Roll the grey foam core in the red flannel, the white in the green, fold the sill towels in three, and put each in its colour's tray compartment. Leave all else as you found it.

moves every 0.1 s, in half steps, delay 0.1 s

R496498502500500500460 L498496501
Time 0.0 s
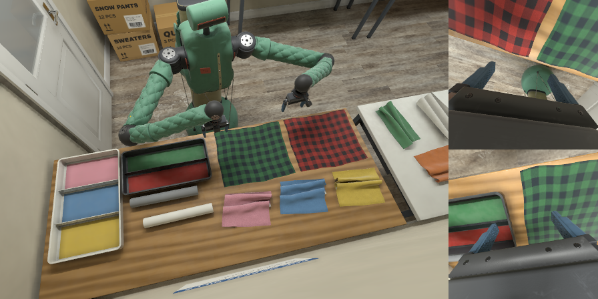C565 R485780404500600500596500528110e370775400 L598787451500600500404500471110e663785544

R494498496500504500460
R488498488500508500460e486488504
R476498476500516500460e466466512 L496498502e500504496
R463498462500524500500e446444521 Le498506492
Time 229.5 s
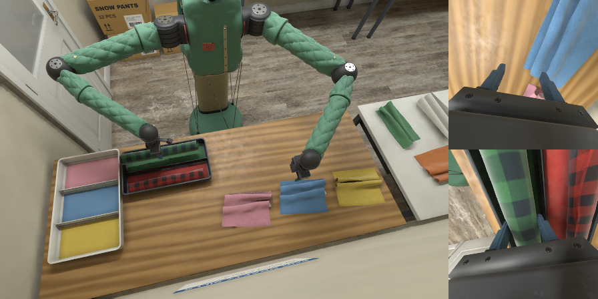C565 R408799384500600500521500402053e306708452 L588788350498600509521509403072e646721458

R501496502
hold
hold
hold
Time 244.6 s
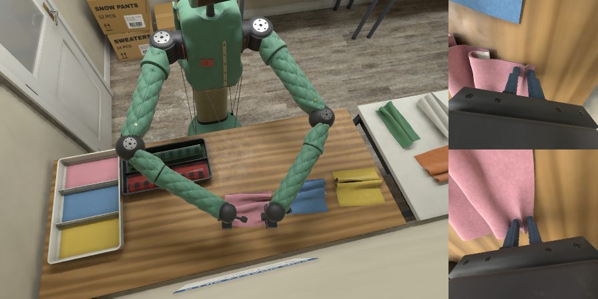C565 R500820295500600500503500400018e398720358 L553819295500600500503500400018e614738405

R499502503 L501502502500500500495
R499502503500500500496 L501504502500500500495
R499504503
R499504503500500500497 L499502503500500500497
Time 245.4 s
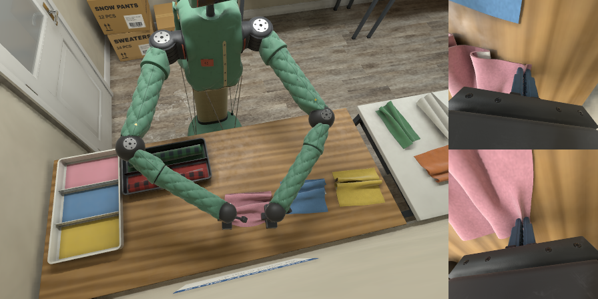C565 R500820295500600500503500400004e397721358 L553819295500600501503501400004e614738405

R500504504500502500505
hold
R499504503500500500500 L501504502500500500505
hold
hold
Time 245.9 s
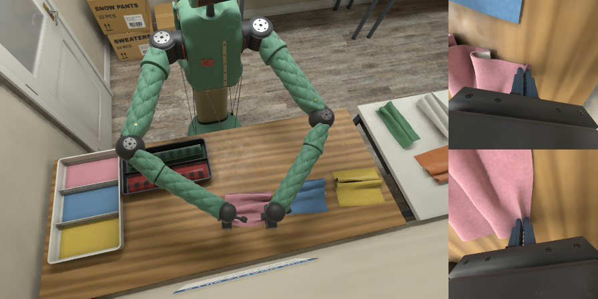C565 R500820295501600500502500400004e397721358 L553819295500600501503501400004e614738405

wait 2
R498492505 L500492504
R498480505 L500476504
R498458505500498500500 L499454507499498498500
R498436505 L497434508
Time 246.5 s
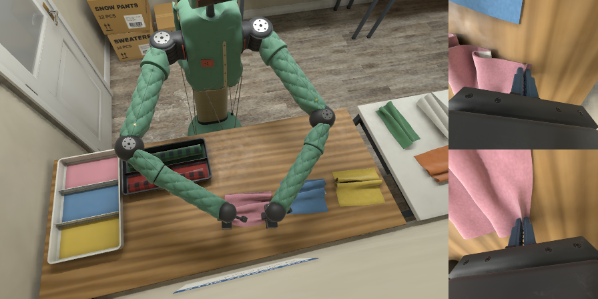C565 R500817295500600500503500400004e396719358 L553816296500600501503501400004e615736405

R499418507500498500500 L497418512
R501414511501496502500 L500412515500498500500e502468495
R502416508501496502500 L504414518500496500500e505466496
R503418507500496500500 L504418518500494500500e505470497
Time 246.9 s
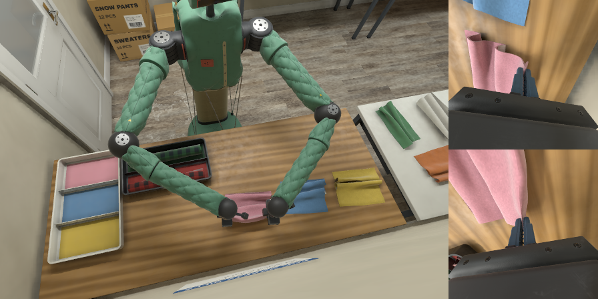C565 R500802297500600500505500400004e394712358 L553801298501600500504500400004e618730406

R504416509500496500500 L505418520500494500500e506472499
R505414511500494500500 L507416521500494500500
R510414513500494500500e516468497 L507416523
R510414513500494500500e519466498 L505416524500494500500
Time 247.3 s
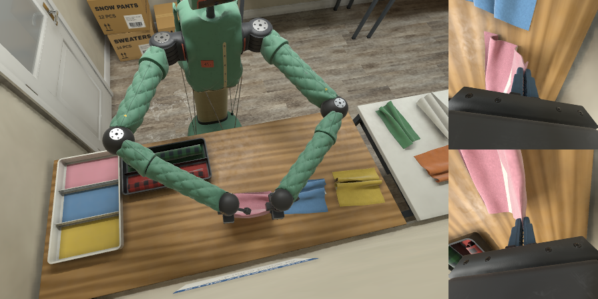C565 R501784298500600500509500400004e391702359 L554783302501600500508500400004e624720409

R511414510500494500500 L505418524500494500500
R510416511 L507418523502494499500
R511412508500496500500e518490496 L508412518502494499500e499466498
R511414508501494502500e523470498 L504414518500494500500e496466497
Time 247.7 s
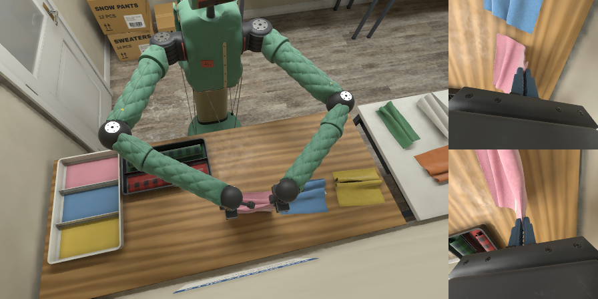C565 R503769300500600500511500401004e391696359 L555768306501600500512500401004e627715411

R510414511500494500500e524464500 L504416518500494500500e496468497
R510412513500494500500e522464501 L507418519e496472497
R508416512500494500500e522476501 L507414519500496500500e496472497
R508414507500494500500e526472499 L506410517500494500500e494468496
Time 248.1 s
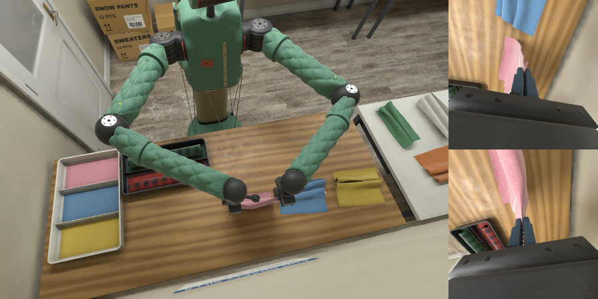C565 R505751302500600500516500401004e392687360 L557751309501600500515500401004e630707413

R509416509 L506414517500494500500e495470498
R510416507500496500500 L509414515500494500500
R509424509500494500500 L508424518
R509432509 L506430517502496499500
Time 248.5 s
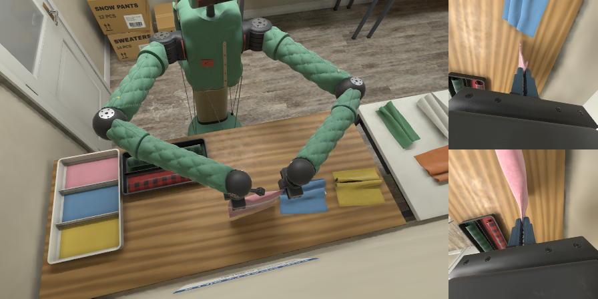C565 R507735303500600500519500402004e394679362 L559734312501600500519500402004e631699415

R506444508500498500500 L504448514
R503460505500498500500 L502462510500498500500
R500480504 L501480506
L497490504500498500500
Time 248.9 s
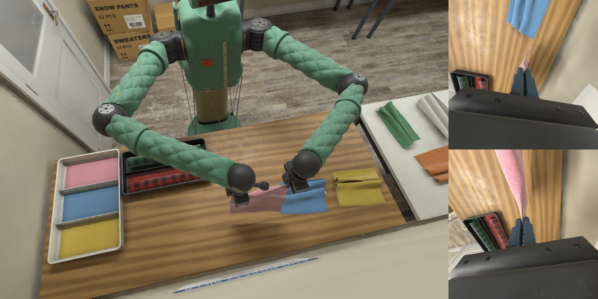C565 R509725304500600500521500402004e396675362 L560725315501600500521500402004e632695417

hold
R496498502
hold
L499496503
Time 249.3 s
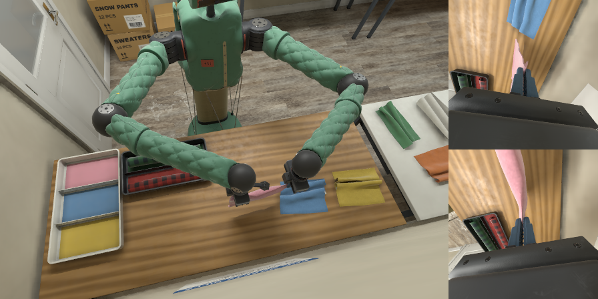C565 R509725304500600500521500402004e396674363 L560725314501600500521500402004e632694417

R497496504
hold
hold
hold
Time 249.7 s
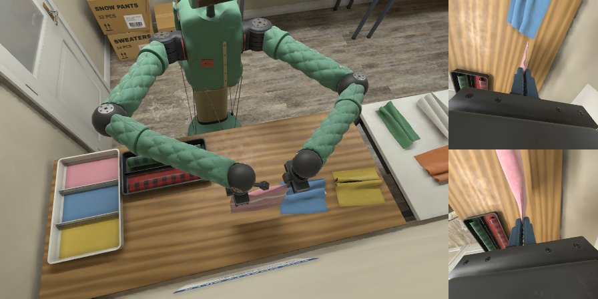C565 R509725304500600500521500402004e396674363 L560725315501600500521500402004e632694417

hold
hold
R497496504
hold
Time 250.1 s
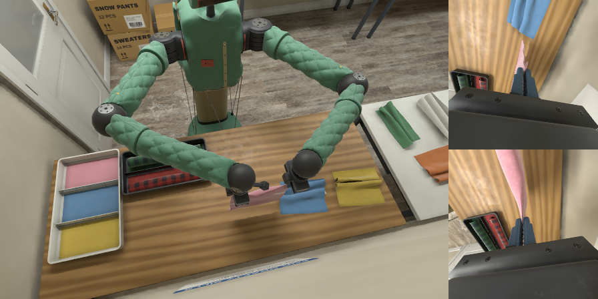C565 R509725304500600500521500402004e396674363 L560725314501600500521500402004e632694417

hold
hold
hold
hold
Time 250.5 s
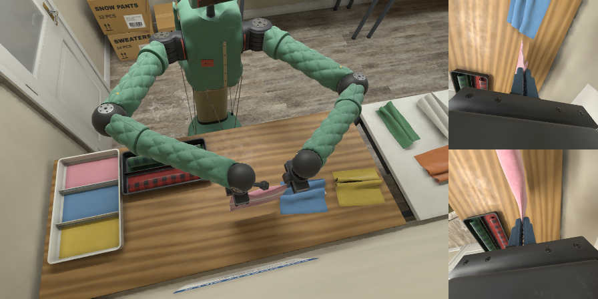C565 R509725304500600500521500402004e395674363 L560725315501600500521500402004e632694417

hold
hold
hold
hold
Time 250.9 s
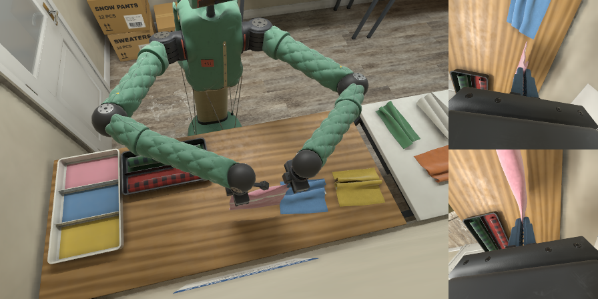C565 R509725304500600500521500402004e395674363 L560725314501600500521500402004e632694417

hold
hold
hold
hold
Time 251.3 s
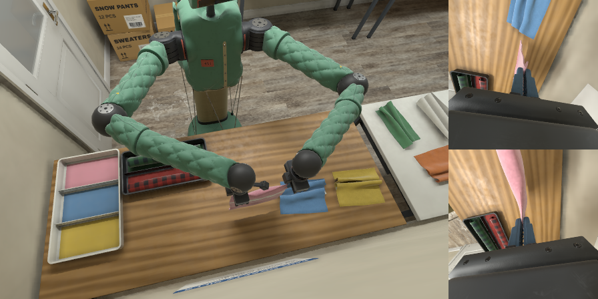C565 R509725304500600500521500402004e395674363 L560725314501600500521500402004e632694417

hold
hold
hold
hold
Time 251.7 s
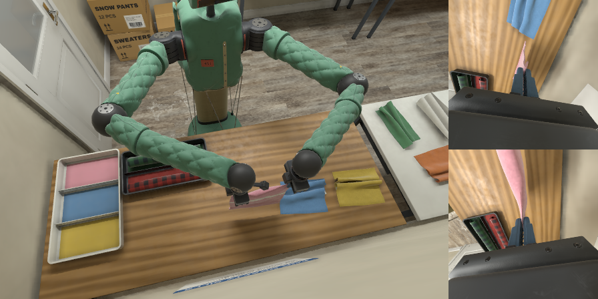C565 R509725304500600500521500402004e395674363 L560725314501600500521500402004e632694417

hold
hold
hold
hold
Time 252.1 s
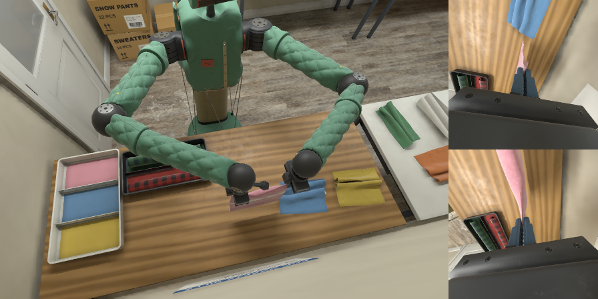C565 R509725304500600500521500402004e395674363 L560725314501600500521500402004e632694417

hold
hold
hold
hold
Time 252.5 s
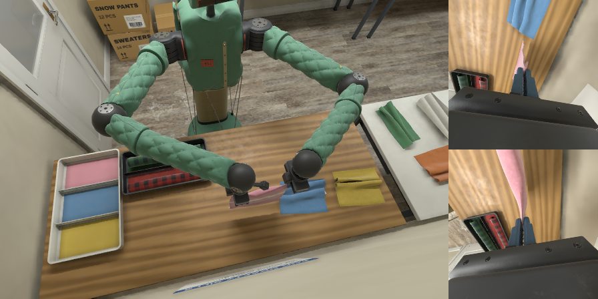C565 R509725304500600500521500402004e395674363 L560725314501600500521500402004e632694417

hold
hold
hold
hold
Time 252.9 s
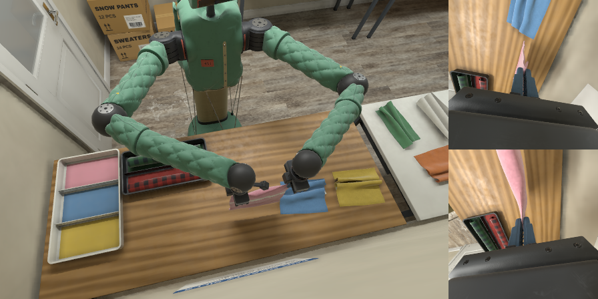C565 R509725304500600500521500402004e395674363 L560725314501600500521500402004e632694417

hold
hold
hold
R498508505 L497506504
R499520507 L497518504
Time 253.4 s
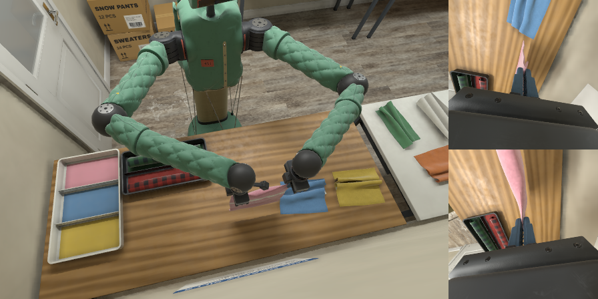C565 R509725304500600500521500402004e395674363 L560725314501600500521500402004e632694417

R499538507 L500536504e495520494
R496552506e513532490 L501550506e497526495
R497566512 L500562513e504536500
R498564519 L499562521e507540501
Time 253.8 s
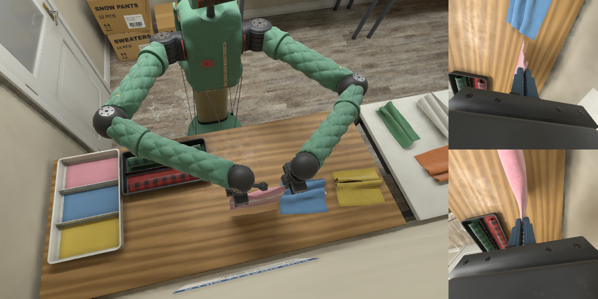C565 R509733305500600500521500402004e395678362 L560732315501600500521500402004e633697418

R496566530 L496566530e509540505
R495562537 L495562536
R491562542 L492560544
R489552543 L490552544
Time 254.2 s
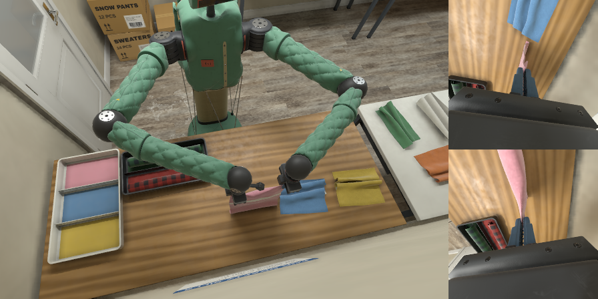C565 R508747310500600500521500402004e392683361 L560746320501600500521500402004e637704421

R487556548 L488554550
R490556549 L490554549
R488552550 L488552550e510530511
R489552552 L486554551e510528511
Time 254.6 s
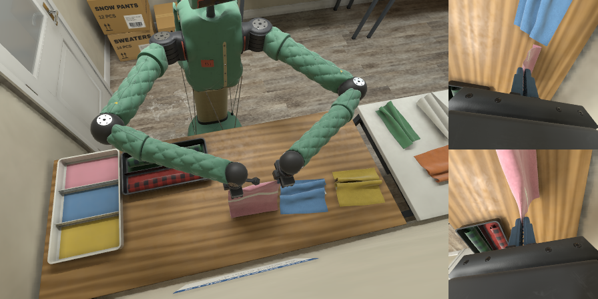C565 R506759319500600500521500402004e387689361 L558757330501600500521500402004e642710425

R486552555 L486552551
R484552556e493530499 L487554552
R485546553 L487550552
R488550554 L487550552
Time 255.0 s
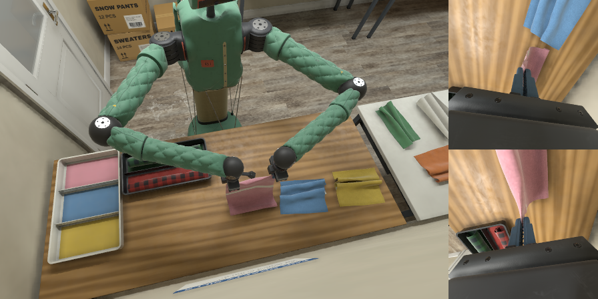C565 R504770330500600500521500402004e383693362 L556769340501600500521500402004e645715430

R490550555 L488552554
R488548554 L489552556
R488550554 L489550556e509526515
R487550552 L486548555e506524513
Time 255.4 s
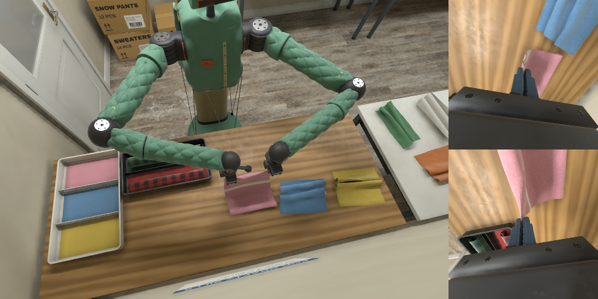C565 R502780341500600500521500402004e380697362 L554780350501600500521500402004e649721434

R487548552 L485544553e505524511
R488548554 L487548557e506530513
R488550554 L489548556e506530513
R488548554 L488546554e504528514
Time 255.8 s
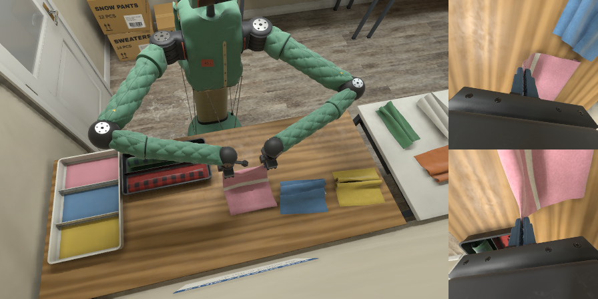C565 R500793353500600500521500402004e378704363 L551792363501600500521500402004e652726440

R487548557 L489550556e504528514
R486548560 L489550558
R486546555 L490546553
R488540550 L489540547
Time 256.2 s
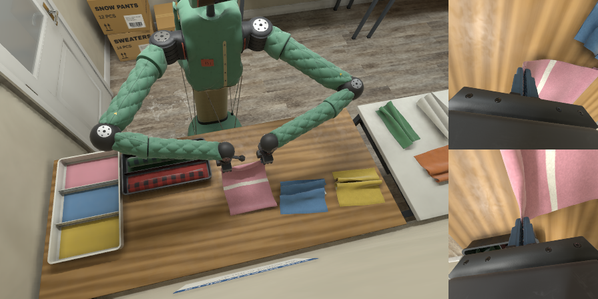C565 R498802362500600500521500402004e377707363 L549801373501600500521500402004e653730443

R489528538 L490530536
R492518526 L492518526
R494508511 L495508513
hold
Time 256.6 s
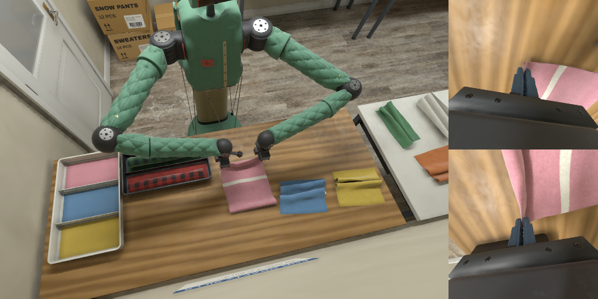C565 R496809371500600500521500402004e377712363 L548808381501600500521500402004e654734445

hold
R499496503
hold
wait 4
R500494496 L499492498
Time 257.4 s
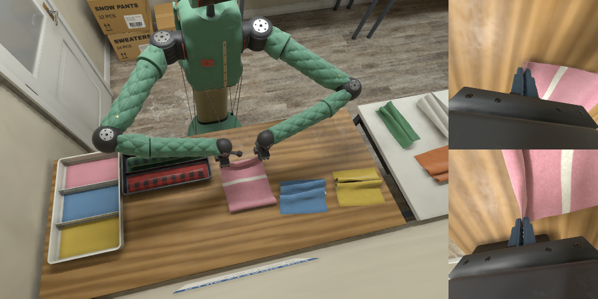C565 R496809371500600500521500402004e377712363 L548809381501600500521500402004e654734445

R500490491503500501500 L498488492503500501500
R501484484504500500500e507492497 L500484485504500500500
R503482479505500502500 L501482479505500502500e489490481
R503480472507500501500 L503480474507500501500
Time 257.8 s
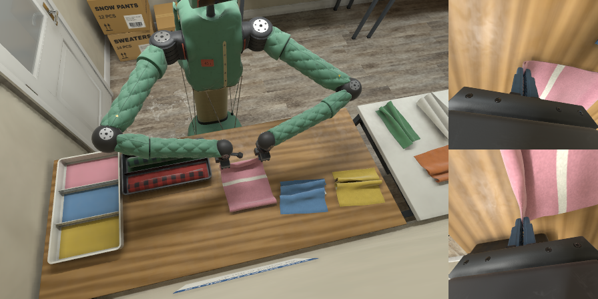C565 R496807368500600502521502402004e377711363 L548807378500600502521502402004e654734444

R504482470510498502500 L505478469509500500500
R504488465510500502500 L504486467510500502500
R508492465510500502500 L505490463510500502500
R508498465510500502500 L505498463510500502500
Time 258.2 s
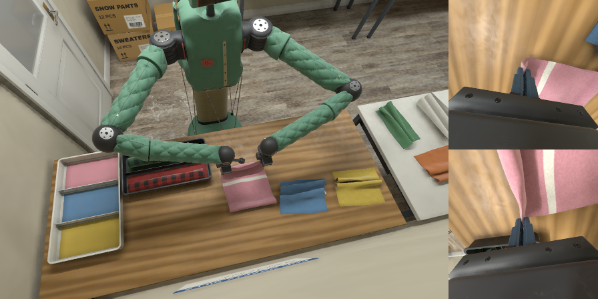C565 R497804361498600508521509403004e378709362 L549804372499600508521509403004e652731441

R508504465512500501500 L505504464512500501500
R506510466512500501500 L505510469512500501500
R503514468510500502500 L505512469510500502500
R502518471510500502500 L504518471510500502500
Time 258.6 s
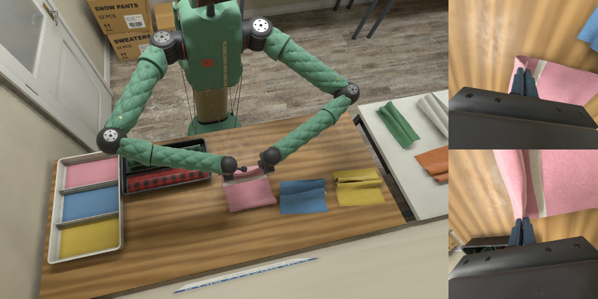C565 R499806353496598517521518404004e382712361 L551806363497598517521518404004e648733436

R503520474510500502500 L505522473510500502500
R502524477510500502500 L506526475510500502500
R503526479507500501500 L504526476507500501500e477514473
R502526481504500500500 L502526481504500500500e478512477
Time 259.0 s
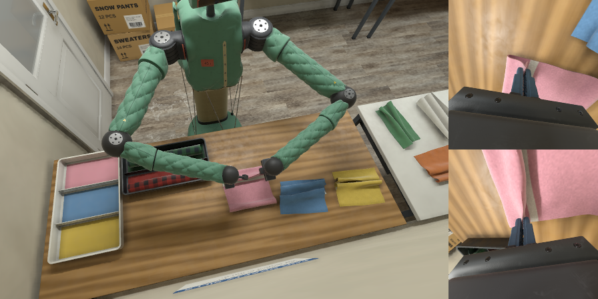C565 R500812348495597524520525405004e386717360 L552812357495597524520525405004e644735432

R502524486503500501500 L502524486
R500518491 L501518493
R500514496 L500514496
hold
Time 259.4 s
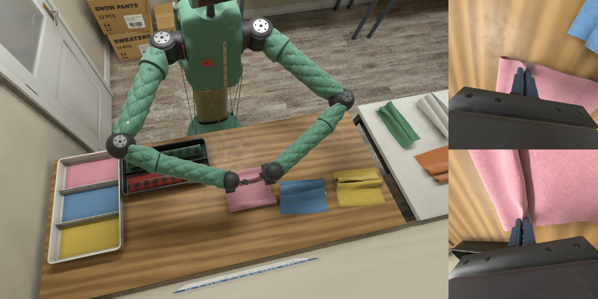C565 R501816345494597525520526406004e388719360 L553816355496597525520525405004e643737431

hold
hold
R498500501500500500532 L497500504503500501532
hold
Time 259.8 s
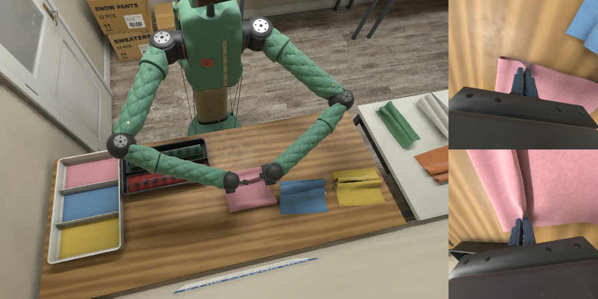C565 R501816345494597525520526406004e388720360 L553816355496597525520525405004e643737430

L499500503500500500500
L499500503
hold
hold
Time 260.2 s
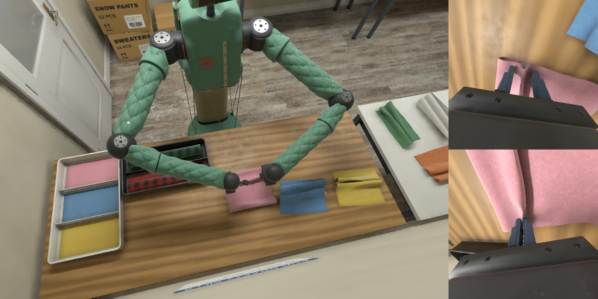C565 R501816345494597525520526406018e388720360 L553817355495597525520526406036e643737431

hold
hold
hold
hold
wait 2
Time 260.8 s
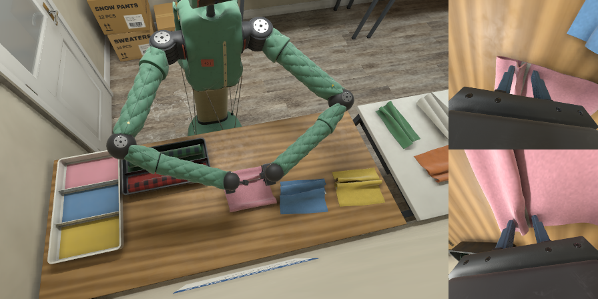C565 R501817345494597525520526406036e388720360 L553817355495597525520526406036e643737431

R498496501 L498496501
R499490498497500499500 L498488496497500499500
R501480493492500497500 L498478492493500499500
R503466483488500497500 L501464484488500497500
R505456473483500497500 L504454476482500495500
R507450464480500496500e507466497 L509448467480500496500
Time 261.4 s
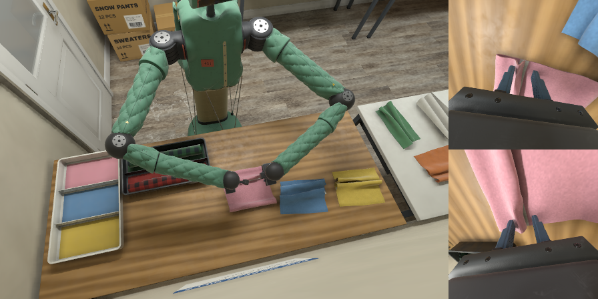C565 R501813343496598521521521404036e387718360 L553813353496598521520521404036e643736431

R509452458480500496500e509470496 L510450460480500496500e498476490
R510462447483500497500 L512462450483500497500
R512480441488500497500 L511474439486500498500
R512492437490500498500 L511492433490500498500
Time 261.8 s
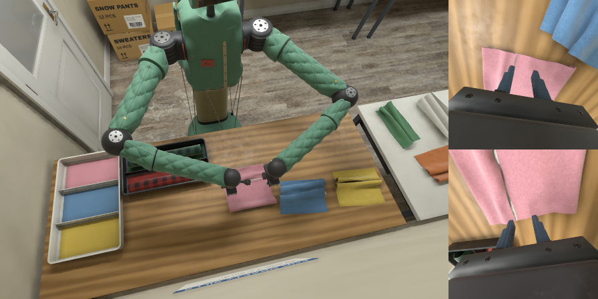C565 R503805334498600508521508403036e387710360 L556804345499600508521508403036e644730430

R512496437492500497500 L510500431492500497500
R510498436493500499500 L509502434e465504463
R509502439493500499500 L511502438495500498500e466504465
R508506446 L510506445495500498500e467508467
